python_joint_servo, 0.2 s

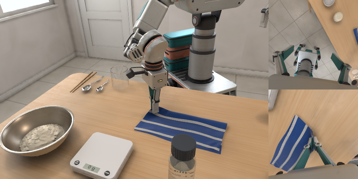R joints 20 39 10 96 148 159 16, 481 -569 34, 0 0 -100, -100 2 0, 3. L joints 120 7 -102 89 -94 99 -132, 495 -19 284, 0 0 -100, 0 -100 0, 144. Torso joints 251. Camera 1090 -860 534, -81 28 -52, 37 93 -7
right.servo_j([0.354, 0.685, 0.180, 1.670, 2.585, 2.778, 0.282])
right.gripper.move(0.003)
left.servo_j([2.094, 0.121, -1.786, 1.559, -1.645, 1.724, -2.310])
left.gripper.move(0.144)
torso.move(0.251)

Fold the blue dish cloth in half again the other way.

right.servo_j([0.407, 0.705, 0.140, 1.639, 2.587, 2.798, 0.279])
right.gripper.move(0.006)
left.servo_j([2.093, 0.120, -1.786, 1.558, -1.645, 1.724, -2.310])
